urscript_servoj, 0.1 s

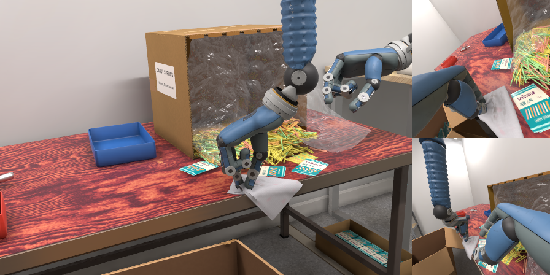R joints 80 45 67 112 7 -4 -71, 510 40 206, -30 67 -68, 76 60 26, 24, tips 27 40 198, 28 110 200, 11 70 120, -19 65 106. L joints 111 -8 1 119 54 41 14, 527 356 29, 1 2 -100, -54 -84 -2, 0, tips 26 -59 199, 31 -85 201, 11 -70 105, -19 -66 94. Torso joints 342. Camera -400 870 473, 87 -39 -29, -42 -90 -6
servoj([1.4013, 0.7921, 1.1690, 1.9582, 0.1307, -0.0688, -1.2324]) # right
rq_move(215) # right
set_thumb([0.027, 0.040, 0.198]) # right
set_index([0.028, 0.110, 0.200]) # right
set_middle([0.011, 0.070, 0.120]) # right
set_ring([-0.019, 0.065, 0.106]) # right
servoj([1.9338, -0.1415, 0.0100, 2.0850, 0.9436, 0.7097, 0.2484]) # left
rq_move(255) # left
set_thumb([0.026, -0.059, 0.199]) # left
set_index([0.031, -0.085, 0.201]) # left
set_middle([0.011, -0.070, 0.105]) # left
set_ring([-0.019, -0.066, 0.094]) # left
set_torso([0.342])

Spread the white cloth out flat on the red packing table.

servoj([1.4014, 0.7927, 1.1691, 1.9594, 0.1305, -0.0680, -1.2326]) # right
rq_move(214) # right
set_index([0.027, 0.110, 0.200]) # right
servoj([1.9795, -0.1474, 0.0125, 2.1166, 0.9569, 0.6991, 0.2371]) # left
set_thumb([0.027, -0.069, 0.196]) # left
set_index([0.032, -0.076, 0.198]) # left
set_middle([0.011, -0.071, 0.104]) # left
set_ring([-0.019, -0.068, 0.093]) # left
